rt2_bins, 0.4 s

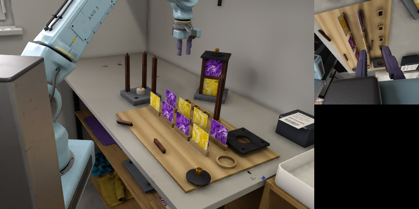R 545 -366 252, 0 0 -100, 53 -85 1, 30. Base. Camera -494 -298 504, 91 1 -42, 3 -100 3

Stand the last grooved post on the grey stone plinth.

0 80 75 124 128 128 125 147 128 128 128
